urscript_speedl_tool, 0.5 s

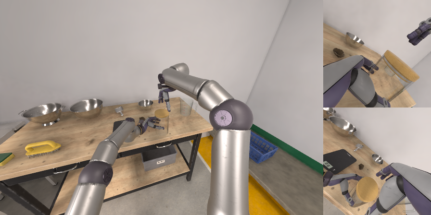R 19 319 605, 1 100 -1, -38 1 92, 106, tips 16 -12 136, 28 115 137, 5 116 138, -18 116 134. L -8 486 632, 94 27 20, 21 0 -98, 93, tips 17 1 137, 28 -109 139, 6 -107 138, -17 -105 134. Camera 571, 0 49 87, 100 0 0

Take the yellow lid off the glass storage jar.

speedl(in_tool([0.003, 0.064, 0.034, -0.01, 0.00, -0.10]), a=5) # right
rq_move(0) # right
set_thumb([0.000, 0.000, 0.000]) # right
set_index([0.000, 0.000, 0.000]) # right
set_middle([0.000, 0.000, 0.000]) # right
set_ring([0.000, 0.000, 0.000]) # right
speedl(in_tool([0.000, 0.000, 0.000, 0.00, 0.00, 0.00]), a=5) # left
rq_move(66) # left
set_thumb([-0.001, -0.002, -0.001]) # left
set_index([0.000, 0.000, 0.000]) # left
set_middle([0.000, 0.000, 0.000]) # left
set_ring([0.000, 0.000, 0.000]) # left
